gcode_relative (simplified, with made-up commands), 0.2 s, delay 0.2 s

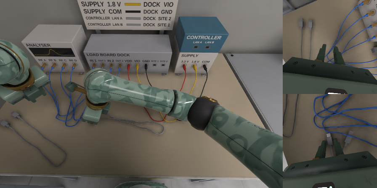R 378 188 19, 2 40 -92, 100 -7 -1, 25. L 418 364 101, 24 33 -91, 78 -62 -2, 25. Base. Head 0 54. Camera 153 0 470, 59 0 -80, 0 -100 0

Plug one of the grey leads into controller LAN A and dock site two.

T1 G91 G1 X-0.7 Y0.0 Z-0.9 A-0.1 B0.1 C-0.4 S0.5
